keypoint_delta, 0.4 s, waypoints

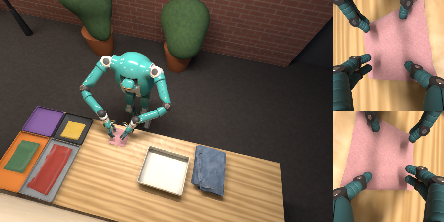R -411 1646 651, 38 79 -47, -4 -50 -87, 64, tips 0 -41 145, 12 40 146, -12 40 146. L -314 1644 629, -54 78 -31, 33 53 78, 64, tips 0 40 145, 12 -41 146, -12 -41 146. Base. Camera 2483, 5 87 48, 100 -5 0

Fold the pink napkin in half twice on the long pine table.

R502503511500502504499495493t500493501i500500500m500500500 L501502510504505505499498493t500507501i500500500m500500500 B500500500
